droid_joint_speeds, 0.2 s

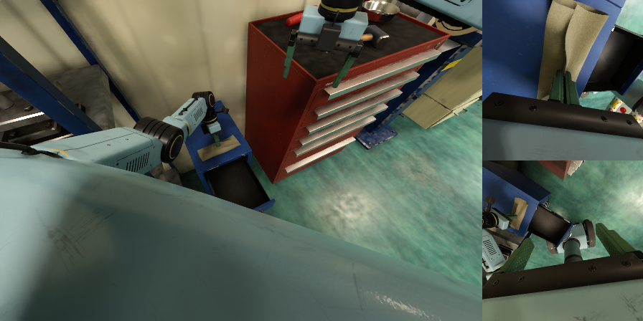R joints 97 10 -86 73 -85 97 -117, 499 -18 1044, 0 0 -100, 0 -100 0, 110. L joints 42 11 -8 32 27 -89 -51, 486 275 654, -22 -25 -94, -65 -68 34, 2. Torso joints 274. Camera 84 21 1289, 48 16 -86, 32 -95 0

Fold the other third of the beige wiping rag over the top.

[0.00, 0.00, 0.00, 0.00, 0.00, 0.00, 0.00, 0.00, -0.03, 0.01, 0.03, 0.04, 0.01, 0.01, 0.07, 1.00, 0.000]
